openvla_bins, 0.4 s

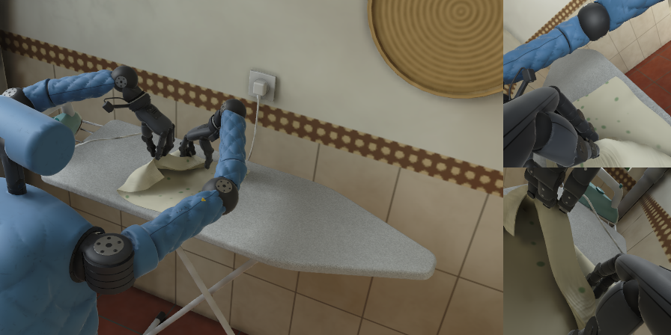R -162 -21 1821, -7 83 56, -86 -34 39, 55, tips 17 12 123, 27 83 125, 6 84 124, -16 82 121. L -262 -40 1697, -7 83 56, -92 -27 29, 0, tips 17 -37 124, 24 -52 125, 6 -52 125, -13 -48 121. Camera 1930, 7 -82 -56

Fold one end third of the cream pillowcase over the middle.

129 126 125 128 128 128 119 128 130 128 128 124 128 128 124 128 128 125 128 128 128 128 128 128 128 0 128 128 128 128 128 128 128 128 128 128 128 128
